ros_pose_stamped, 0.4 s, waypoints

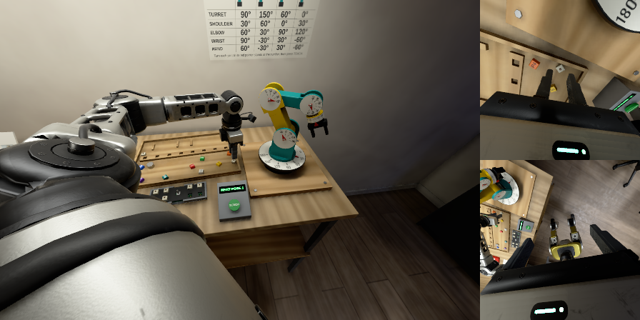R 402 -41 536, 0 0 -100, 0 -100 0, 110. L 425 424 62, 0 0 -100, -46 -89 0, 28. Base. Head 45 43. Camera 99 59 481, 52 52 -68, 71 -71 0
right_pose: {position: {x: 0.4017, y: -0.0406, z: 0.5359}, orientation: {x: -1.000, y: 0.000, z: 0.000, w: 0.000}}
right_gripper: {position: 0.1100}
left_pose: {position: {x: 0.4254, y: 0.4241, z: 0.0621}, orientation: {x: 0.972, y: -0.234, z: -0.001, w: 0.000}}
left_gripper: {position: 0.0285}
base: {forward: 0.0000, left: 0.0000, turn_left: 0.000}
head: {pan: 0.785, tilt: 0.751}

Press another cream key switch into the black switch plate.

right_pose: {position: {x: 0.4016, y: -0.0406, z: 0.5359}, orientation: {x: -1.000, y: 0.000, z: 0.000, w: 0.001}}
left_pose: {position: {x: 0.4238, y: 0.4247, z: 0.0543}, orientation: {x: 0.973, y: -0.233, z: 0.000, w: 0.000}}
base: {forward: -0.0001, left: 0.0000, turn_left: 0.000}
